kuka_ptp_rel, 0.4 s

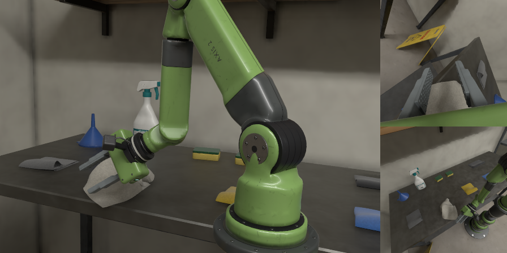R joints -62 35 143 124 64 -87, 84 412 72, -14 82 -56, 23 58 78, 45. Camera -559 -68 344, 92 34 -18, 35 -93 4

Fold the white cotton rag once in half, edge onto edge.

PTP_REL {A1 -0.08, A2 13.65, A3 -1.84, A4 2.55, A5 12.34, A6 -11.94}
GRIP(50.2)
